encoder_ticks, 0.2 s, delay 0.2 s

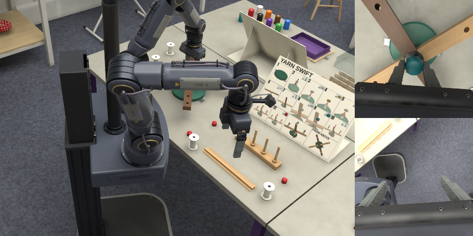R joints -3 -12 -14 91 -23 96 -15, 289 -398 414, 0 0 -100, 0 -100 0, 110. L joints -32 32 -72 117 21 42 170, 356 361 141, 0 0 -100, -61 79 0, 36. Torso joints 594. Base. Camera -88 -1224 1260, 18 73 -66, 98 -18 7
2017,1907,1885,3085,1788,3142,1879,110,1679,2416,1234,3376,2287,2524,3984,36,594,0,0,2048

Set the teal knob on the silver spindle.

2017,1907,1884,3086,1788,3142,1879,110,1694,2458,1228,3378,2355,2517,3924,26,594,0,0,2048
